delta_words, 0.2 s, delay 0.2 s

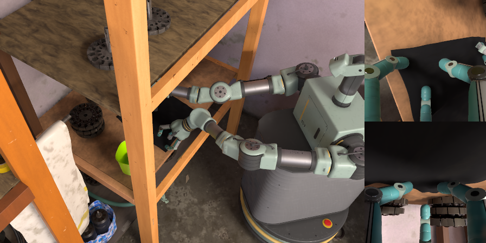R -232 1320 1127, -66 75 1, -38 -32 -87, 46, tips 0 -32 145, 26 16 144, -27 15 145. L -34 1319 977, -61 79 13, -77 -62 17, 58, tips 0 34 146, 34 -19 144, -34 -18 145. Camera 1920, 2 77 63, 100 -3 0

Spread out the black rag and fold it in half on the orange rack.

R left 4 down 2 near 2 tipaway 0 close 23t500510499i490492499m510494498 L left 3 down 4 near 4 tipaway 0 open 7t500500500i503493503m499493503
